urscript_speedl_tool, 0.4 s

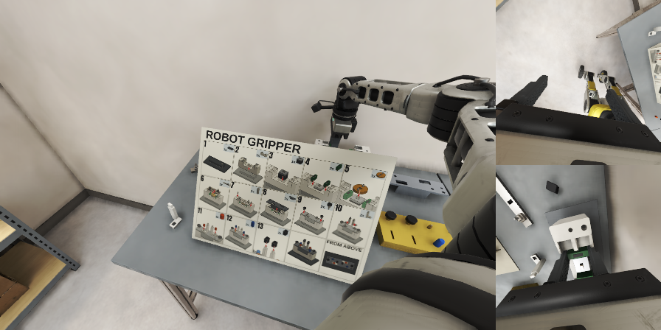R 298 413 566, 1 100 0, 28 0 96, 35. L -391 146 -20, 0 100 0, 85 0 52, 110. Base. Head -31 41. Camera 508, 0 66 75, 100 0 0

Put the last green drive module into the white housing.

speedl(in_tool([0.001, -0.002, 0.046, 0.00, 0.00, 0.00]), a=5) # right
rq_move(255) # right
speedl(in_tool([0.000, 0.000, 0.000, 0.00, 0.00, 0.00]), a=5) # left
rq_move(0) # left
set_base([0.000, 0.000, 0.000])
set_head([0.00, 0.00])
